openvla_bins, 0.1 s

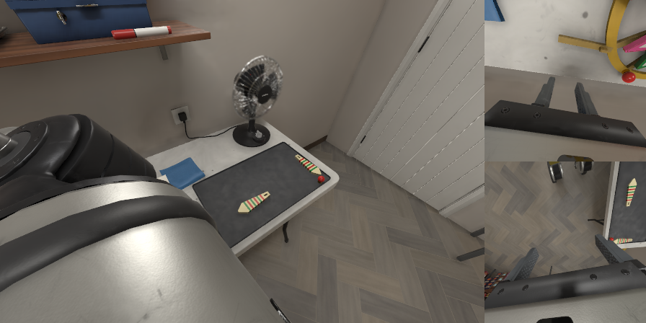R 338 52 135, 0 70 72, -66 -54 52, 110. L -508 0 700, -19 36 91, -89 33 -32, 40. Base. Head 49 46. Camera 1334, 0 -70 -72

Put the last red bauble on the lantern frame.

128 128 128 128 128 128 255 143 126 125 128 132 133 92 128 128 128 128 128
